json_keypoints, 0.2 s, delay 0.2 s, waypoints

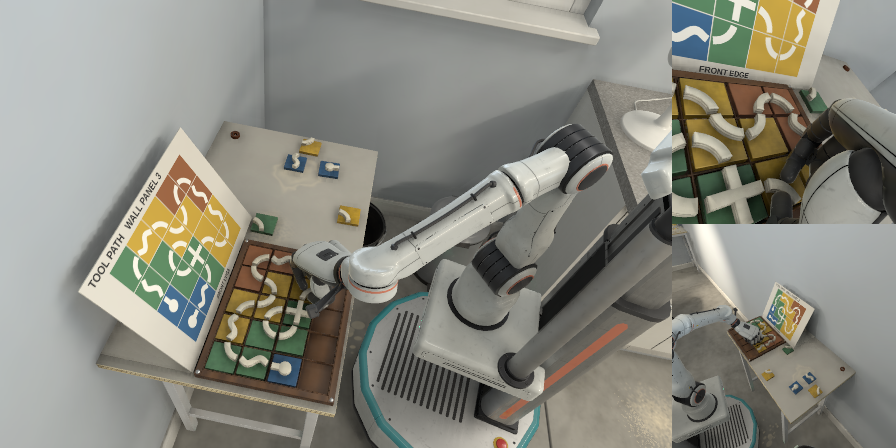R 468 240 17, 4 -1 -100, 83 -56 4, 3, tips 24 48 154, 26 82 156, 9 64 90, -14 60 80, -31 60 72. Base. Camera 312 756 930, 14 -62 -77, -93 -35 11
{"arm": {"points": [463.4, 241.1, 137.2, 458.5, 246.5, 16.8, 477.6, 233.5, 17.7], "thumb": [24.5, 48.5, 154.2], "index": [25.6, 82.0, 156.1], "middle": [9.3, 64.0, 89.6], "ring": [-14.4, 60.4, 79.8], "little": [-31.1, 59.7, 72.2]}, "base": [0.0, 0.0, 0.000]}

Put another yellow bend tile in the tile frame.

{"arm": {"points": [463.7, 240.9, 140.3, 456.1, 247.9, 19.8, 480.3, 231.4, 20.9], "thumb": [24.5, 44.4, 154.1], "index": [24.6, 86.0, 156.1], "ring": [-14.7, 60.8, 79.7], "little": [-30.2, 59.0, 72.9]}, "base": [0.3, -0.1, 0.000]}
